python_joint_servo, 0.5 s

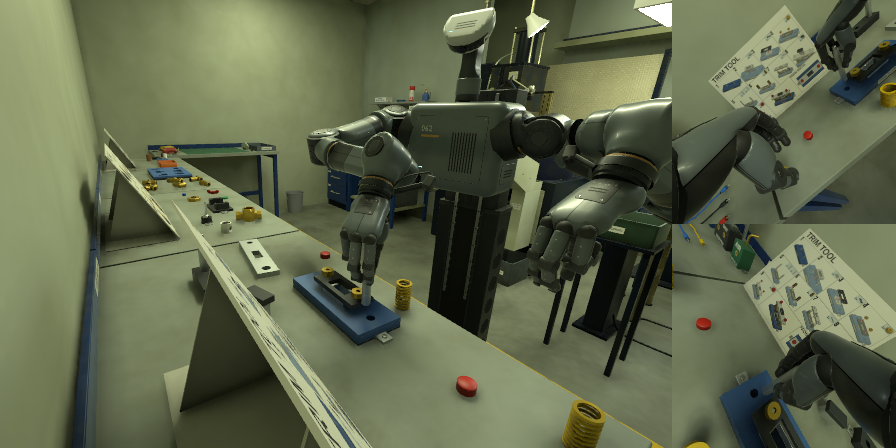R joints 75 23 -73 91 44 -71 67, 597 139 972, 0 0 -100, 94 35 0, 6, tips 17 35 123, 24 58 124, 6 57 124, -14 43 56. L joints -6 66 19 126 70 -78 10, 491 390 1032, -1 0 -100, -96 27 1, 34, tips 17 -22 123, 26 -72 124, 6 -73 124, -13 -40 67. Torso joints 658. Base. Camera 998 480 1232, -65 -69 -31, -73 68 2
right.servo_j([1.306, 0.403, -1.282, 1.586, 0.761, -1.234, 1.175])
right.gripper.move(0.006)
right.move_thumb(0.017, 0.035, 0.123)
right.move_index(0.024, 0.058, 0.124)
right.move_middle(0.006, 0.057, 0.124)
right.move_ring(-0.014, 0.043, 0.056)
left.servo_j([-0.106, 1.149, 0.332, 2.203, 1.226, -1.357, 0.179])
left.gripper.move(0.034)
left.move_thumb(0.017, -0.022, 0.123)
left.move_index(0.026, -0.072, 0.124)
left.move_middle(0.006, -0.073, 0.124)
left.move_ring(-0.013, -0.040, 0.067)
torso.move(0.658)
base.move(0.000, 0.000, 0.000)

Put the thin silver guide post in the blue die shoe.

right.servo_j([1.278, 0.383, -1.304, 1.587, 0.719, -1.215, 1.200])
right.gripper.move(0.000)
right.move_thumb(0.018, 0.051, 0.117)
right.move_index(0.024, 0.049, 0.121)
right.move_middle(0.006, 0.049, 0.121)
right.move_ring(-0.013, 0.043, 0.056)
left.servo_j([-0.107, 1.148, 0.334, 2.205, 1.226, -1.357, 0.179])
left.move_thumb(0.018, -0.022, 0.124)
left.move_ring(-0.013, -0.041, 0.066)
